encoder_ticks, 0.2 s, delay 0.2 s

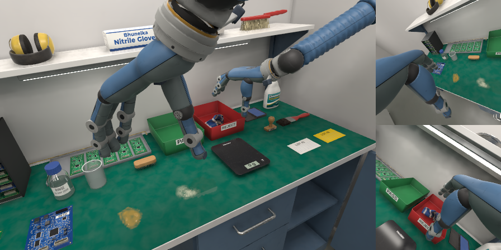R joints 150 60 13 113 37 49 -78, 734 -601 197, 33 -16 -93, 83 -42 37, 151, tips 27 -12 198, 37 163 200, 7 166 200, -22 167 194. L joints 131 12 59 80 99 61 -115, 784 4 356, 0 0 -100, -100 0 0, 154, tips 26 17 196, 37 -167 198, 7 -168 200, -22 -169 194. Torso joints 265. Camera 578 326 602, 33 -81 -49, -94 -34 -7
3750,2726,2196,3330,2463,2600,1160,151,27,-12,198,37,163,200,7,166,200,-22,167,194,3533,2182,2724,2963,3176,2744,744,154,26,17,196,37,-167,198,7,-168,200,-22,-169,194,265

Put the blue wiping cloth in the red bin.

3758,2716,2189,3329,2495,2592,1143,154,26,-18,196,37,168,199,7,168,200,-22,168,194,3534,2182,2723,2965,3174,2742,747,154,26,17,196,37,-167,198,7,-168,200,-22,-169,194,265
